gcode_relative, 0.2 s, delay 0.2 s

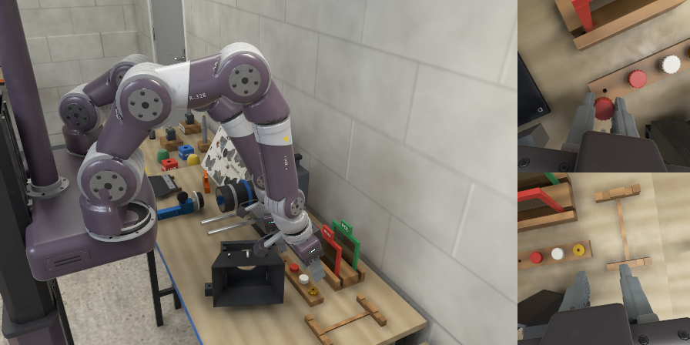R 450 -290 168, 38 1 -93, 0 -100 -1, 38. L 493 -79 80, 20 -14 -97, -57 -82 0, 23. Base. Camera -10 -920 823, 40 79 -47, 89 -45 1

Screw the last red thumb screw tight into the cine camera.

T1 G91 G1 X-0.3 Y0.2 Z0.2
T2 G91 G1 X-17.0 Y22.0 Z49.4 A0.5 B-0.2 C-6.5 S14.4
